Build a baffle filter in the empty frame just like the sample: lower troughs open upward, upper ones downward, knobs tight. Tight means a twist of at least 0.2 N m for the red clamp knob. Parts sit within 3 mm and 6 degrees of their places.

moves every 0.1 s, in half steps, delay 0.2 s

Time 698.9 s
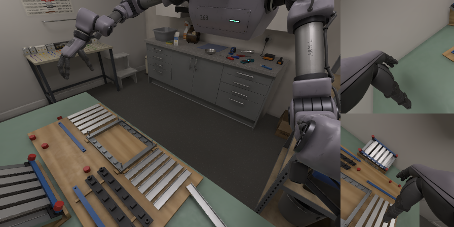C536 R400574426500600500433500426096t515488623i526605624m505606625r484606622l460602603e448518521 L539584254500600500567500574096t515512623i526395624m505394625r484394622l460398603e594564337

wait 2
Rr501490501l500498501
Rr504458494l505476507
Rr505437467l511447495
Rr503451447l512441467
Rr501480455l507464454
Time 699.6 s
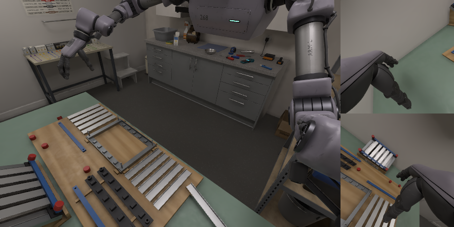C536 R400574426500600500433500426096t515488623i526605624m505606625r488560612l467572609e448518521 L539584254500600500567500574096t515512623i526395624m505394625r484394622l460398603e594564337

Rl501492468
Rr500501493l499502486
Rl500501494
R496506502500506502500t500504501i500497501m500496500r500500499 L500502508
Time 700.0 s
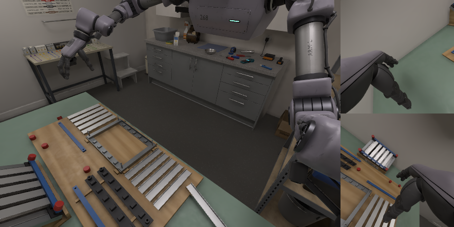C536 R399574426500600500433500426096t515488623i526605624m505606625r489540567l473537564e448518521 L539584254500600500567500574096t515512623i526395624m505394625r484394622l460398603e594564337

R496516494500514502500t500507501i499493501m500493500 L500504522
R502524484500518500500t500509501i499490501m500490500 L502504532
R504526478502520498500t500510500i499490500m500490500 L502504536
R498530480504528500500t500510500i499491500m500490500 L498508558
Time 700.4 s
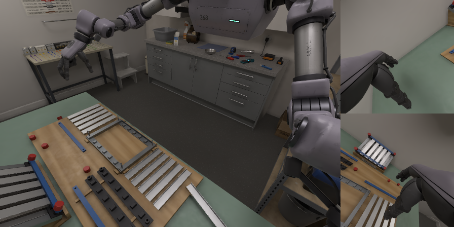C536 R399577425500600499427500432088t515495624i525597626m505599625r489540566l473537560e455541514 L539585258500600500567500574096t515512623i526395624m505394625r484394622l460398603e596566339

R500538478502534500500t500510500i499491500m500490500 L499514584
R502544476502538500500t500510500i499490500m500489500 L501514596
R498542476504538502500t500511500i499490500m500489500 L499514596
R498542472504536502500t500511500i499490500m500489500 L499514594
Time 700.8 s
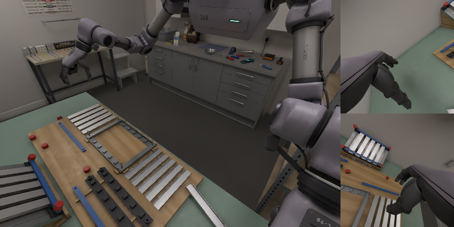C536 R399585420501600500413501451062t515508624i524585626m505585625r489540566l473537560e467566492 L539587275500600499567500575096t515512623i526395624m505394625r484394622l460398603e600573351

R498542474504536502500t500510500i499490500m500489500 L499514596
R498542476504538500500t500510500i499490500m500489500 L499516600
R498542476504538500500t500509500i499489500m500489500 L499514596
R498544474504538502500t500510500i499493500 L499514590
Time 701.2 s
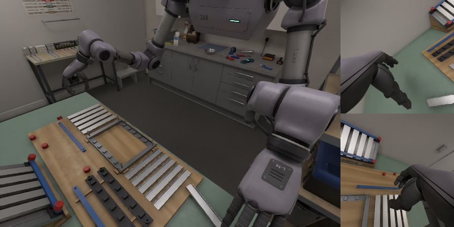C536 R399594414502600502403502476036t515521624i523572626m505571625r489540566l473537560e477576471 L539590296500600499567501575096t515512623i526395624m505394625r484394622l460398603e599580369

R498544474504538502500t500509500i499493499m500495500 L499512576
R498542474502538502500t500504500m500496500 L500510560
R498542474502536502500i500498500m500499500 L498506546
R498542474502536502500t500503499i500497500m500497499l500500499 L500504526
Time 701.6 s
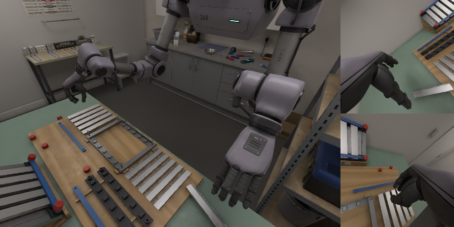C536 R398602410502600504400502501017t515531624i522563625m505563625r489540566l473537560e482578458 L539592311500600499567501575096t515512623i526395624m505394625r484394622l460398603e593583386

R498542474502538500500t500501500i500499500m500499500
R500542474502536500500t500502499i500499499m500498499
R498542474502536502500t500500501i500501500m500501500
R498542476504536502500l500500501
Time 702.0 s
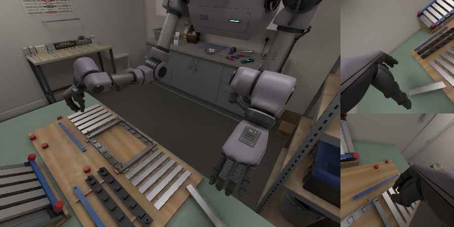C536 R398612403503600504405502532013t515533624i522560625m505560625r489540566l473537559e484576443 L539593316500600500567500574096t515512623i526395624m505394625r484394622l460398603e589583394

R498540474502536500500m500501501
R498540474502536500500
R498534478502532500500t500500499
R500520488500518500500
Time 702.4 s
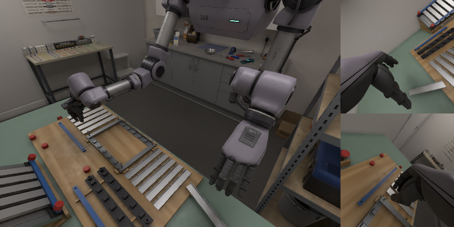C536 R397621398504600505418501557014t515533625i522561625m505561626r489540566l473537560e480571432 L539593316500600500567500574096t515512623i526395624m505394625r484394622l460398603e589583394

R500506496500506500500
hold
hold
hold
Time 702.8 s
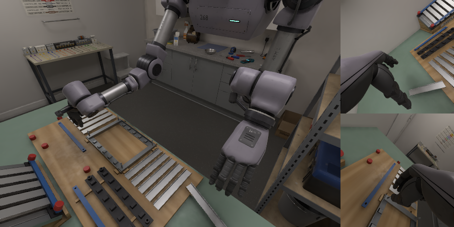C536 R397624396505600505423500564014t515533624i522561625m505561626r489540566l473537560e478568429 L539593316500600500567500574096t515512623i526395624m505394625r484394622l460398603e589583394

B499499504
B497498511
B495497519
B493496527
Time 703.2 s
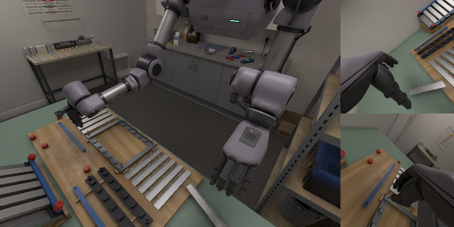C536 R398624394505600505422500562014t515533624i522561625m505561626r489540566l473537560e478568428 L540593316500600500566500575096t515512623i526395624m505394625r484394622l460398603e590583395

B491495535
B489493542
B488492547
B487491554
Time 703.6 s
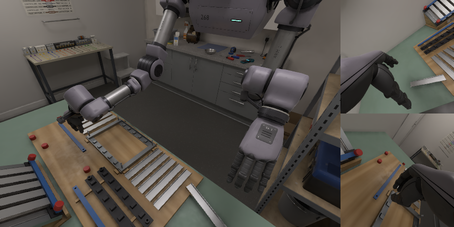C536 R404624383504600506416500554014t515533624i522561625m505561626r489540566l473537560e480568425 L554593319500600500558500582096t515512623i526395624m505394625r484394622l460398603e595583403

B485490561
L500500500 B484489565
B482488570
B481488575
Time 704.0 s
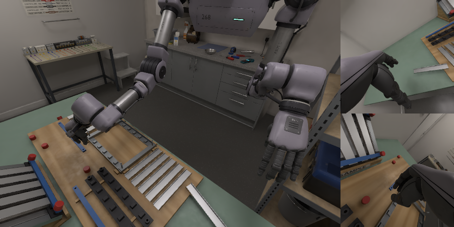C536 R414624366503600506409500541014t515532624i522561625m505561626r489540566l473537560e483568420 L572593326500600500545500589096t515512623i526395624m505394625r484394622l460398603e600583413

B481487577
B480486579
B479486582
B479486584
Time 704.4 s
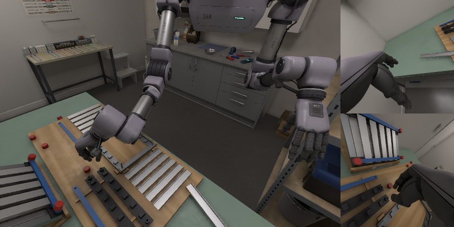C536 R435624345502600507402500519014t515532624i522561625m505561626r489540566l473537560e489568413 L597592342500600500523500597096t515512623i526395624m505394625r484394622l460398603e604583432

B480486583
B480486582
B480486582
B480486580
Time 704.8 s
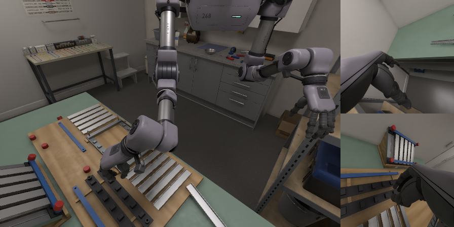C536 R462624328500600507400500494014t515532624i522561625m505561626r489540566l473537560e498568407 L620593365500600500498500600096t515512623i526395624m505394625r484394622l460398603e605583455

B481487575
B482488573
B482488571
B484489564
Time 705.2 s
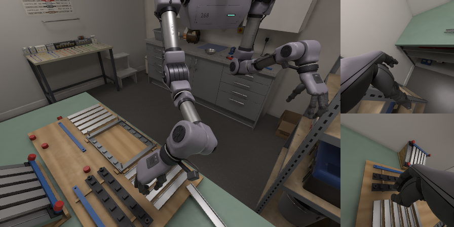C536 R495624318498600507405500468014t515532624i522561625m505561626r489540566l473537560e509568403 L637593396500600500472500596096t515512623i526395624m505394625r484394622l460398603e598583480

B485490558
B487492552
B488493548
B490494541
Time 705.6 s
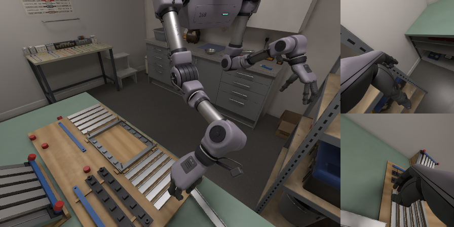C536 R518624316497600506413500451014t515532624i522561625m505561626r489540566l473537560e517568403 L644593418500600500455500589096t515512623i526395624m505394625r484394622l460398603e590583494

B492494533
B493495525
B495497518
B498499510
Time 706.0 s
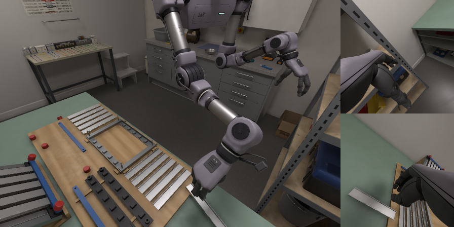C536 R531624317496600506418500442014t515532624i522561625m505561626r489540566l473537560e521568403 L646593432500600500446500584096t515512623i526395624m505394625r484394622l460398603e584583501

hold
hold
hold
hold
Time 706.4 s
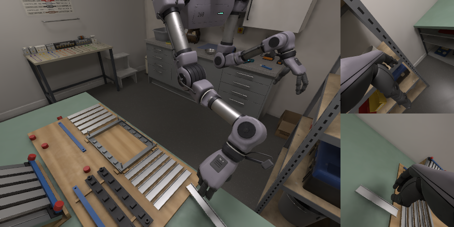C536 R534624317496600506419500441014t515532624i522561625m505561626r489540566l473537560e522568403 L647593434500600500444500583096t515512623i526395624m505394625r484394622l460398603e583583503

hold
R500504500 L500504500
R500516500e500516500 L500516500e500516500
R500532500e500534500 L500532500e500534500
R500544502e500542500 L500544500e500542500
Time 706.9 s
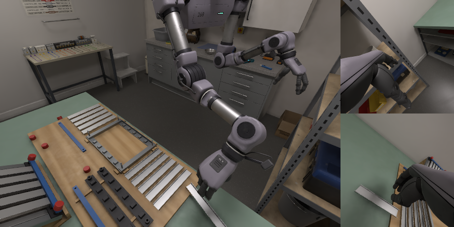C536 R534625317496600506419500441014t515532624i522561625m505561626r489540566l473537560e522569403 L647593434500600500445500583096t515512623i526395624m505394625r484394622l460398603e583584503

R500546500e500540500 L500546500e498540502
R500542500e500540500 L500542500e500542502
R500528500e500538500 L500526500e502536496
L500512500
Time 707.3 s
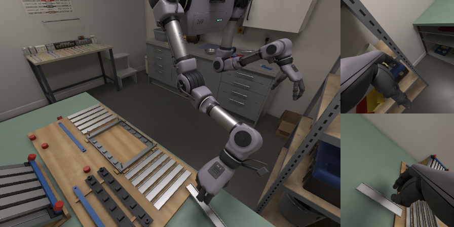C536 R534633317496600506419500441014t515532624i522561625m505561626r489540566l473537560e522576403 L647602434500600500445500583096t515512623i526395624m505394625r484394622l460398603e583591503

hold
hold
hold
hold
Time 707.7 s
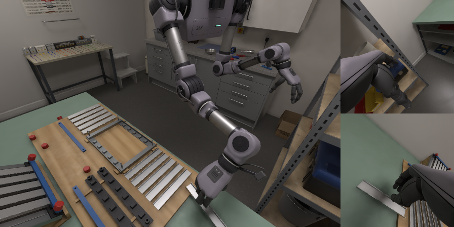C536 R534637317496600506419500441014t515532624i522561625m505561626r489540566l473537560e522581403 L646605434500600500445500583096t515512623i526395624m505394625r484394622l460398603e583596502

R496518500
R492536500500502500500
R492542500
R498534500
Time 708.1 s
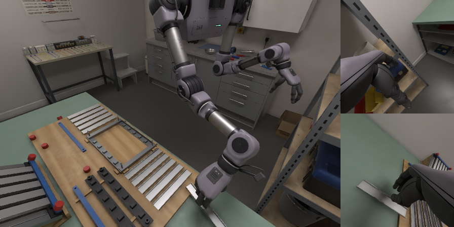C536 R533639317496600506419500441014t515532624i522561625m505561626r489540566l473537560e522581403 L646605434500600500445500583096t515512623i526395624m505394625r484394622l460398603e583596502

R500520500
R500508500
hold
hold
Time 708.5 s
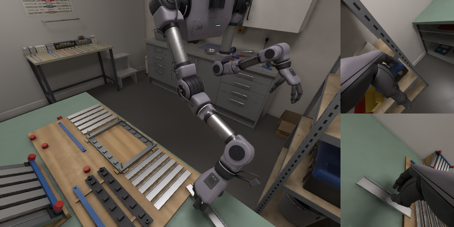C536 R533645317496600506419500442014t515532624i522561625m505561626r489540566l473537560e522580402 L646605434500600500445500583096t515512623i526395624m505394625r484394622l460398603e583596502

hold
R498516500498500502500
R496528500
R496528500
R498522500
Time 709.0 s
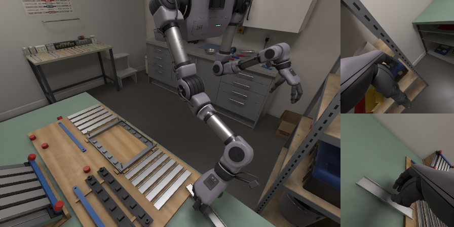C536 R532649317495600505419499442014t515532624i522561625m505561626r489540566l473537560e522580401 L646605434500600500445500583096t515512623i526395624m505394625r484394622l460398603e583596502

R500518500
R500514500
R500508498
hold
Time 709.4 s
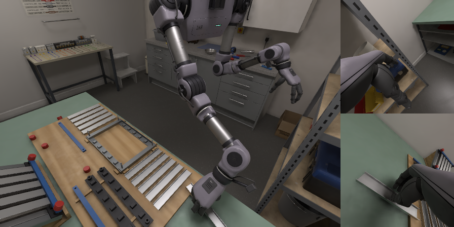C536 R532653317495600505419499442014t515532624i522561625m505561626r489540566l473537560e523578400 L646605434500600500445500583096t515512623i526395624m505394625r484394622l460398603e583596502

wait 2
Rt500502501i500497500m500496500
Rt500504501i500495500m500494500
Rt500504500i500495500m500494500
Rt500507500i500495500m500494500
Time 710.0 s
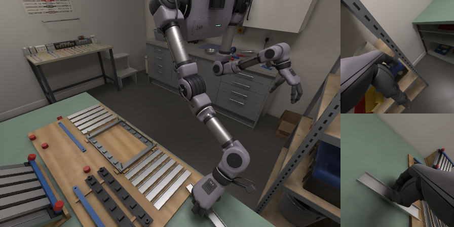C536 R532653316496600505419499442011t515533625i522560625m505559626r489540566l473537560e523578400 L646605434500600500445500583096t515512623i526395624m505394625r484394622l460398603e583596502

Rt500506500i500495500m500495500
Rt500506500i500495500m500499499
R500502502t500503498i500498499m500497498l500500499
Rt501507497i500497498m500495497r500500498l500500498
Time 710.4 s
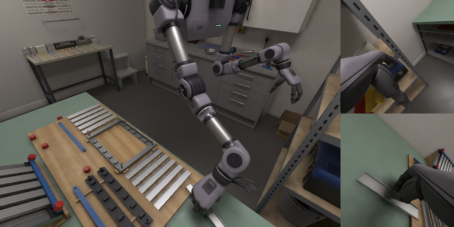C536 R532653316496600505419499442000t515539625i521554626m505553626r489540566l473537560e523578400 L646605434500600500445500583096t515512623i526395624m505394625r484394622l460398603e583596502

R500492502t501508497r500500497l500500497
R500472500i500496498m500495498r500500497
R500446500t501508497r500500497l500500498
R500422500r500500497l500500498
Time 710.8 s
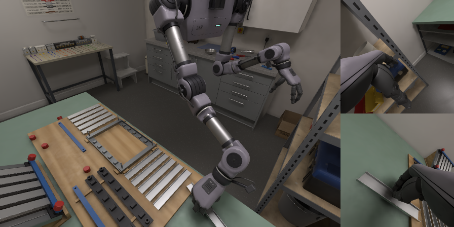C536 R532652317495600505419499442000t515540624i521554625m505552625r489540563l473537557e522579401 L646605434500600500445500583096t515512623i526395624m505394625r484394622l460398603e583596502

R496424506500494500500r500500497l500500498
R488450516500482500500
R480472526500472500500m500497499r500501497l500501498
R478490530502468500500
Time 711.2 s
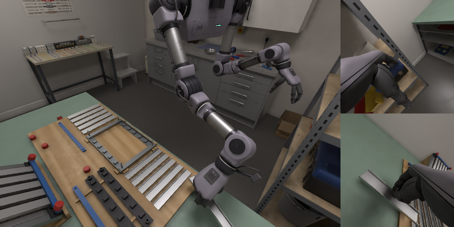C536 R531637317496600504421499439000t515540624i521553625m505552625r489540560l473537555e518584407 L647605434500600500445500583096t515512623i526395624m505394625r484394622l460398603e583596502

R478498530502464500500
R478500532500464500500r500501499l500501498
R476500534500464498500 L500500500
R476500534500464498500
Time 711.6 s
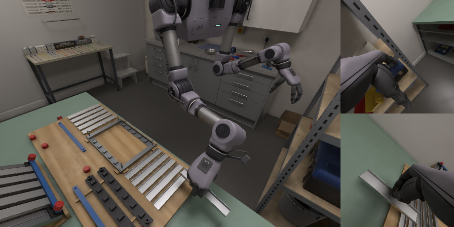C536 R527634324495600504439500421000t515540624i521553625m505552625r488541557l473538553e509591418 L646605434500600500445500583096t515512623i526395624m505394625r484394622l460398603e583596502

R476500534500462498500r500501499l500501499
R476500534500462498500
R474500534502462498500
R474500534502464498500
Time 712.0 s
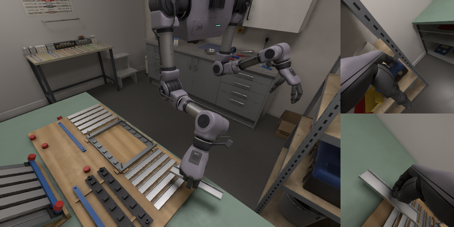C536 R521634332495600502463500407000t515540624i521553625m505552625r488542556l472540551e497595429 L647605434500600500445500583096t515512623i526395624m505394625r484394622l460398603e583596502

R476500534500464498500
R476500534500464498500
R476500534502464498500
R474500534502462498500
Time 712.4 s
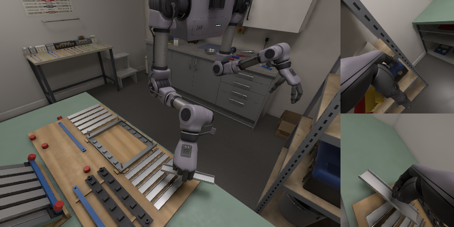C536 R516634339495600501491501400000t515540624i521553625m505552625r488543556l472540551e483595437 L647605434500600500445500583096t515512623i526395624m505394625r484394622l460398603e583596503

R476500534500462498500
R476500534500464498500
R476500532502464498500
R474500532502462498500
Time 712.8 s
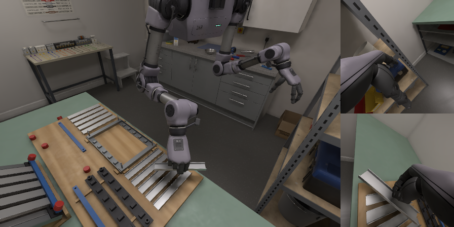C536 R511634347496600500519501402000t515540624i521553625m505552625r488543556l472540551e467591442 L646605434500600500445500583096t515512623i526395624m505394625r484394622l460398603e583596502

R474500534502462496500
R476500534502464496500
R474500534500464498500
R474500534500464498500
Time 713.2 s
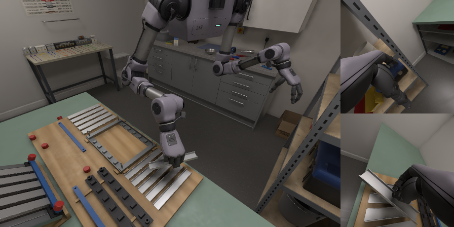C536 R506634354497600500546501411000t515540624i521553625m505552625r488543556l472540551e448582443 L646605434500600500445500583096t515512623i526395624m505394625r484394622l460398603e583596503

R474502534502464498500
R476500532502464498500
R476500532502462498500
R476500532502462498500
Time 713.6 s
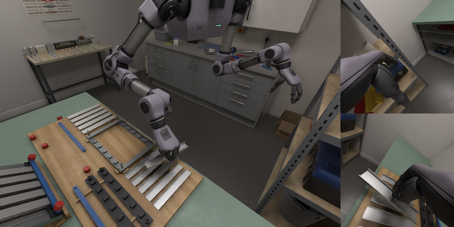C536 R501634361498600500566501425000t515540624i521553625m505552625r488543556l472540551e435572441 L646605434500600500445500583096t515512623i526395624m505394625r484394622l460398603e583596503

R474500532502464498500
R476500530502466498500
R482500524500472498500
R490500510
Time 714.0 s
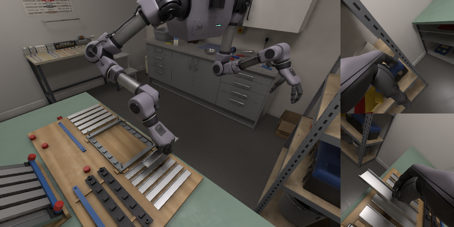C536 R496634368499600500584501446000t515540624i521553625m505552625r488543556l472540551e422555433 L646605434500600500445500583096t515512623i526395624m505394625r484394622l460398603e583596502

hold
R500500500502500500500
hold
hold
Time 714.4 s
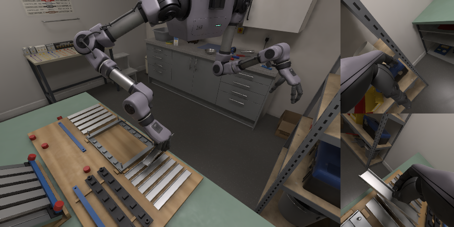C536 R494634371500600500590500457000t515540624i521553625m505552625r488543556l472540551e418546427 L647605434500600500445500583096t515512623i526395624m505394625r484394622l460398603e583596502

B497498497
B489493489
B476486479
B464479469
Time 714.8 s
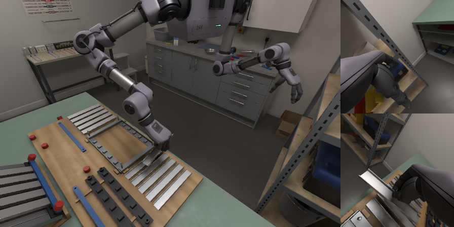C536 R493634372500600500590500457000t515540624i521553625m505552625r488543556l472540551e418546428 L646605434500600500445500583096t515512623i526395624m505394625r484394622l460398603e583596502

B456473461
B450470456
B449470455
B450471456
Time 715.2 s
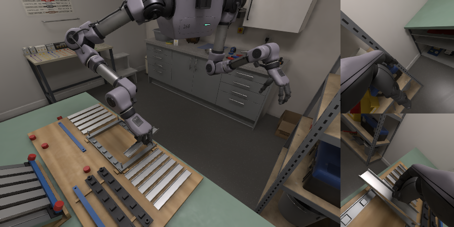C536 R469634383500600501586500449000t515540624i521553625m505552626r488543556l472540551e398546445 L627605431500600500452500588096t515512623i526395624m505394625r484394622l460398603e570596505

B456474461
B463478467
B475485478
B487492488
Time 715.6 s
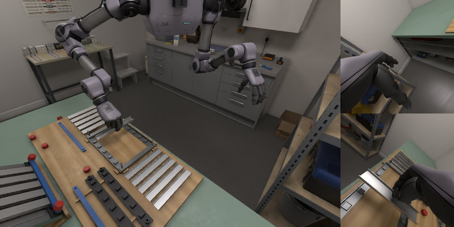C536 R431634407500600500578500437000t515540624i521553625m505552625r488543556l472540551e368546481 L594605432500600500465500594096t515512623i526395624m505394625r484394622l460398603e547596514

hold
hold
hold
Rt500508498m500496498
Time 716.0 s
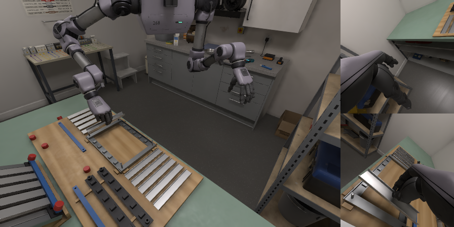C536 R423634413500600500576500435000t515540624i521553625m505552625r488543556l472540551e365546486 L586605433500600500468500595096t515512623i526395624m505394625r484394622l460398603e544596515

hold
hold
hold
R498520502
